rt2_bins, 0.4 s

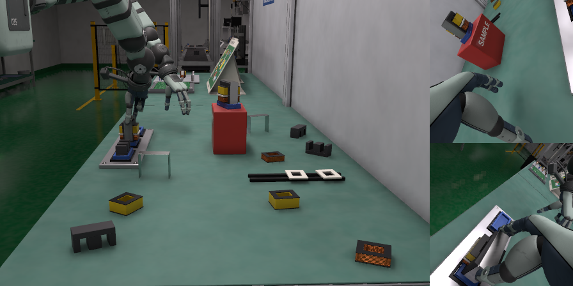R 399 26 88, -21 0 -98, 1 100 0, 66, tips 13 1 105, 20 82 107, 5 79 106, -8 37 47. L 521 245 71, 1 0 -100, -66 75 0, 81, tips 13 10 104, 20 -88 104, 5 -88 106, -9 -34 55. Base. Camera 577 -1198 342, 5 96 -26, 100 -5 1

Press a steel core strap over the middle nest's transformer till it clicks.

0 128 128 121 128 128 128 92 128 128 128 128 128 128 128 128 128 128 128 128 128 128 128 128 128 128 0 128 128 128 128 128 128 128 128 128 128 128 128 128 128 128
